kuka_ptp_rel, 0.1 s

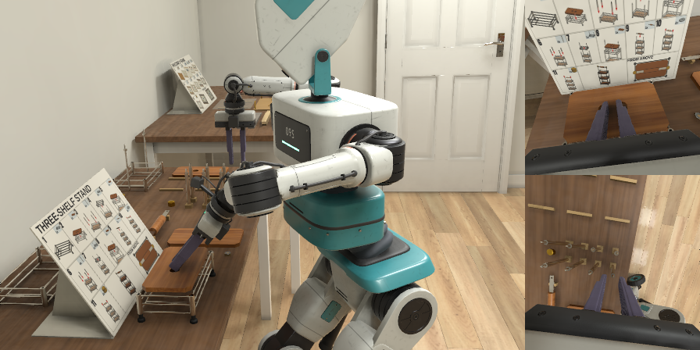R joints 86 141 -79 122 -83 96 -81, 99 -562 172, 0 0 -100, -89 46 0, 29. L joints 91 15 -109 122 39 -71 93, 435 -52 95, 57 -30 -76, -46 -89 0, 18. Torso joints 255. Base. Camera 690 1235 729, -34 -89 -31, -93 37 -4

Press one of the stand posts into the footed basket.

L: PTP_REL {A1 -0.21, A2 -0.08, A3 -0.12, A4 -0.12, A5 -0.25, A6 0.01, A7 0.07}
L: GRIP(12.5)
